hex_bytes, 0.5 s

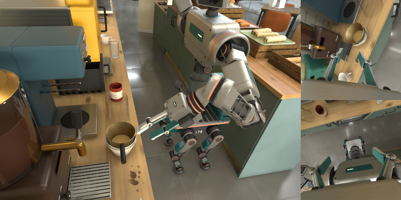R 90 206 1157, 0 100 0, -19 0 98, 144. L 15 484 468, -71 71 5, 69 67 29, 58. Camera 1582, 3 60 80, 100 -5 0

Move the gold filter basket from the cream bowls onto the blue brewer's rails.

8008008008008008000025AF8179FC8ABA759979DC
